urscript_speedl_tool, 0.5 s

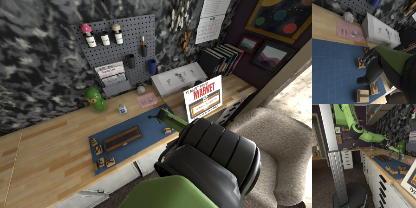R 38 758 486, 0 100 -2, 13 2 99, 59, tips 14 10 124, 24 84 126, 7 84 125, -10 40 66. Base. Head -48 50. Camera 1597, 0 77 64, 100 0 0

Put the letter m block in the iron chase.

speedl(in_tool([-0.048, 0.006, 0.024, 0.08, 0.03, 0.54]), a=5)
rq_move(91)
set_thumb([0.000, 0.000, 0.000])
set_index([0.000, 0.000, 0.000])
set_middle([0.000, 0.000, 0.000])
set_ring([0.000, 0.000, 0.000])
set_base([0.000, 0.000, 0.000])
set_head([0.00, 0.00])
